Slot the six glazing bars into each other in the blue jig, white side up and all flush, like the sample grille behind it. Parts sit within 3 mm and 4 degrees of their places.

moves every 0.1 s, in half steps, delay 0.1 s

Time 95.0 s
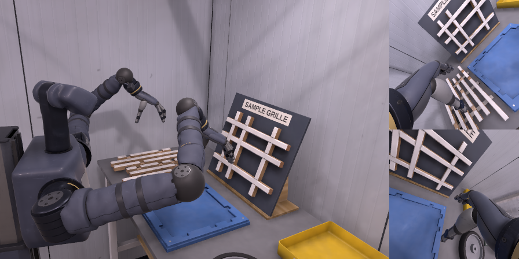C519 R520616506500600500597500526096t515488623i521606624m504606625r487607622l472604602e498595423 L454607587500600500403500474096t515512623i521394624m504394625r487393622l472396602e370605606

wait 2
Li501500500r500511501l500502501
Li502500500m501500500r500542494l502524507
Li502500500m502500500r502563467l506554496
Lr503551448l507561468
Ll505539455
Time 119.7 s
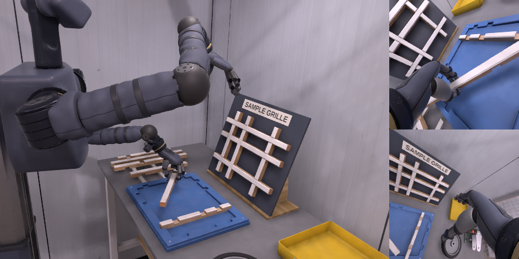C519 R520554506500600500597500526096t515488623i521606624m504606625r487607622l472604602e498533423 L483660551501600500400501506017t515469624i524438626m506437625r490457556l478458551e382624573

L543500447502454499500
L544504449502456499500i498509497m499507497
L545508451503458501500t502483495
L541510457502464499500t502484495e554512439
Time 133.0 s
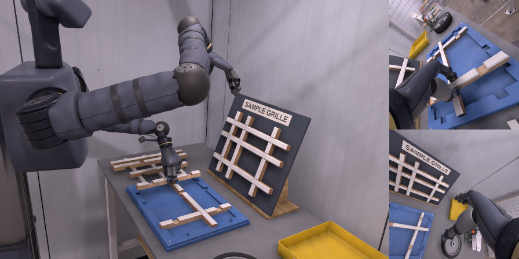C519 R520554506500600500597500526096t515488623i521606624m504606625r487607622l472604602e498533423 L477664558501600500451501587017t515470624i523438625m506437625r490457556l478458551e389610589

hold
hold
hold
L497506499
L496512500
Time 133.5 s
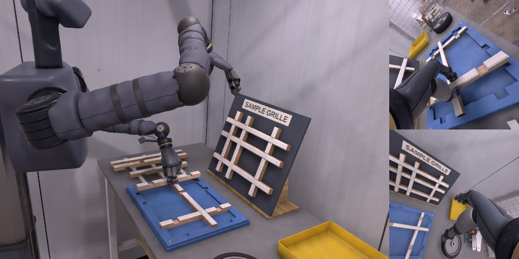C519 R520554506500600500597500526096t515488623i521606624m504606625r487607622l472604602e498533423 L477665558501600499451501587017t515470624i523438625m506437625r490457556l478458551e389610589

L496518500501500502500
L497520499
L500518500
L500516500
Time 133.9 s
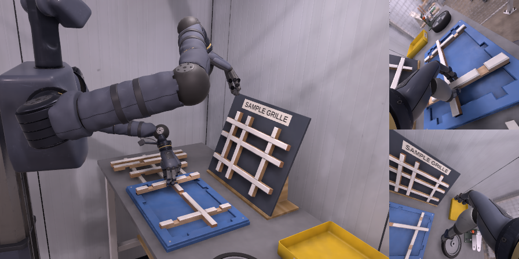C519 R520554506500600500597500526096t515488623i521606624m504606625r487607622l472604602e498533423 L476668558501600500451501587017t515470624i523438625m506437625r490457556l478458551e389611588

L500512500
L500510500
L500506500
hold
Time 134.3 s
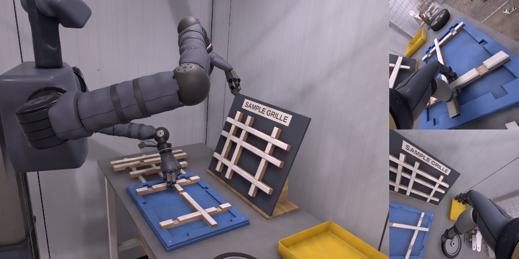C519 R520554506500600500597500526096t515488623i521606624m504606625r487607622l472604602e498533423 L476671558500600500451500587017t515470624i523438625m506437625r490457556l478458551e390612587

L500500500
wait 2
L500502500t501491498i500504499m500504498
L500506500t500499500i500501500m500501500
Lt500501500i500498500m500498500
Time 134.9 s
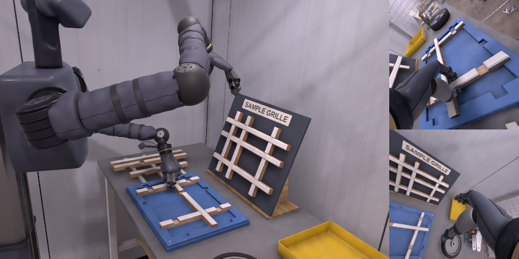C519 R520554506500600500597500526096t515488623i521606624m504606625r487607622l472604602e498533423 L476672558500600500451501587017t515470624i524438625m506437625r490457556l478458551e390612587

Lt500502500i500497500m500497500
Lt500503500i500496500m500496500
L500498500t500505500i500495500m500495500r500501502l500501501
L500492500t500503500r500503503l500500503
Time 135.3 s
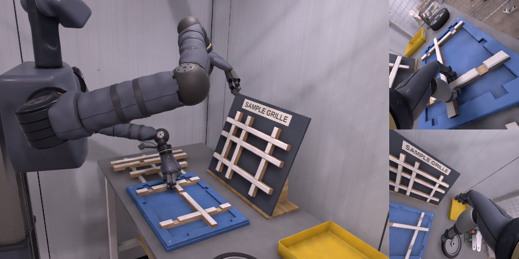C519 R520554506500600500597500526096t515488623i521606624m504606625r487607622l472604602e498533423 L476673558500600500451500587023t515472624i524435625m506434625r490457556l478458551e390613587

L500484500r500502506l500501503
L499472498r500501504l501502506
L500462500r500500503
L496466506r500500502l500500503
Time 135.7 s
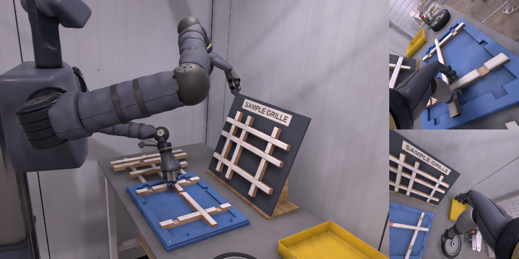C519 R520554506500600500597500526096t515488623i521606624m504606625r487607622l472604602e498533423 L476669558501600500451501587030t515475624i524431625m506431625r490460561l478460555e389611588

L493474517r500500502l500500502
L484476539r500500502
L476474564r500500502
L465482587r500500502
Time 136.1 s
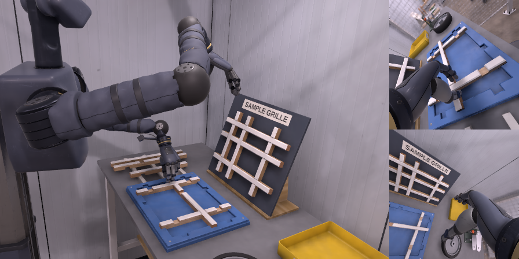C519 R521554506500600500597500526096t515488623i521606624m504606625r487607622l472604602e498533423 L475663562501600500451500587030t515476624i524431625m506430625r490460564l478461559e387608591

L460492603
L457500611
L457500611501500502500
L459500610
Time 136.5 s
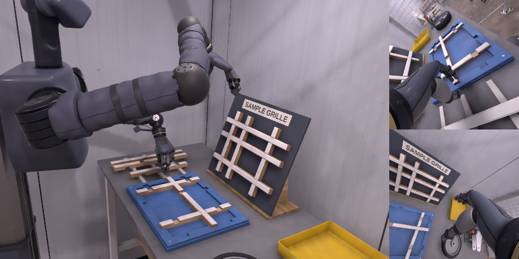C519 R520554506500600500597500526096t515488623i521606624m504606625r487607622l472604602e498533423 L467661583501600500451501587030t515476624i524431625m506430625r490460566l478461559e381600596

L459500610
L458504608
L459508606
L463512595
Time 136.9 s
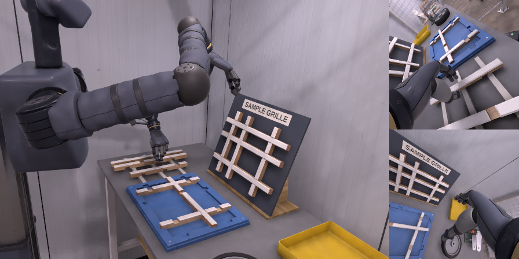C519 R520554506500600500597500526096t515488623i521606624m504606625r487607622l472604602e498533423 L457661607500600500451501587030t515476624i524431625m506430625r490460566l478461559e379595599

L470514578
L482514549
L492514524503502501500
L497510508
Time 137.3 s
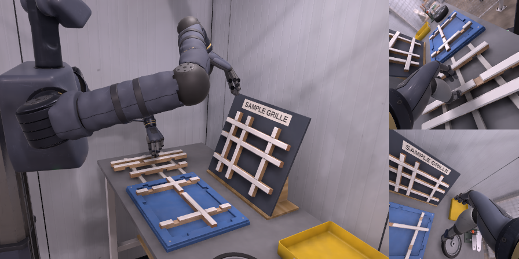C519 R520554506500600500597500526096t515488623i521606624m504606625r487607622l472604602e498533423 L451663624500600499451501587030t515476624i524431625m506430625r490460566l478461559e384595599

L498506501
L499504498
L500504500
hold
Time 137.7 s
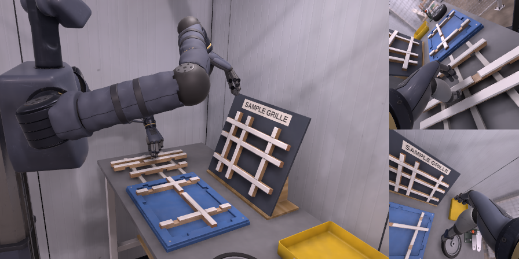C519 R520554506500600500597500526096t515488623i521606624m504606625r487607622l472604602e498533423 L451665625500600500452500587030t515476624i524431625m506430625r490460566l478461559e385596599

L500500500
hold
hold
L499506498
L499516498
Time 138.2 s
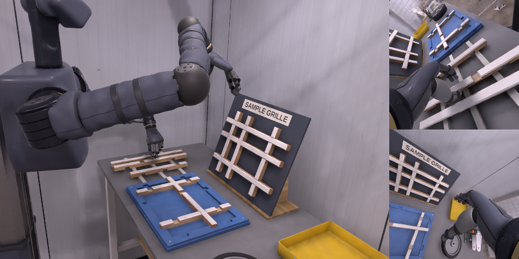C519 R520554506500600500597500526096t515488623i521606624m504606625r487607622l472604602e498533423 L451665625500600500452500587030t515476624i524431625m506430625r490460566l478461559e386596599

L500524500498500501500
L502526499t500496500i500504500m500505500
R500500500 L502522499t500495500i500505500
L500518500t500495500i500505500m500505500
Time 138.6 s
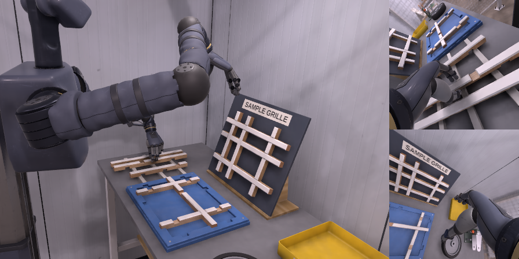C519 R520554506500600500597500526096t515488623i521606624m504606625r487607622l472604602e498533423 L451671624500600499452500588026t515474624i524433626m506433626r490460566l478461559e388598598

L500512500t500495500i500505500m500505500
L500506500t500499500i500501500m500501500
Lt501487496i499506498m500506497r500500499l501500499
Lt503476491i498511496m499511495r500500497l501500497
Lt503474490i498513495m499512494
